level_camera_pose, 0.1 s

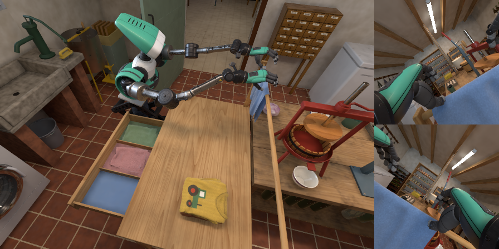R 437 525 722, 74 67 -3, 66 -74 -8, 50, tips 15 15 125, 21 79 126, 4 79 125, -13 80 122, -28 82 109. L 501 517 909, 68 67 -29, -64 74 22, 49, tips 15 -15 124, 21 -79 125, 4 -79 125, -12 -80 121, -28 -82 109. Base. Camera 1732, 4 76 64, 100 -5 0
R609631431574567497566426492050t500500500i500500500m500500500r500500500l500500500 L625629477568567471436574522049t500500500i500500500m500500500r500500500l500500500 B500500500

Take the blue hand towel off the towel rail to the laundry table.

R609633430574567497566426492050l500499500 L625631477569567471437574521050i500501500
